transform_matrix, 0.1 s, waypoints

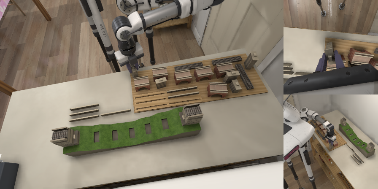R 481 -152 84, 0 0 -100, 9 100 0, 24. Base. Camera 932 -302 670, -46 16 -87, 52 85 -12
matrix: -0.996 0.089 0.005 0.481 0.089 0.996 0.001 -0.152 -0.005 0.002 -1.000 0.084; gripper: 0.024
base: 0.000 0.000 0.000

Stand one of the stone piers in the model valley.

matrix: -0.997 0.081 0.005 0.482 0.081 0.997 0.001 -0.152 -0.005 0.001 -1.000 0.084; gripper: 0.018
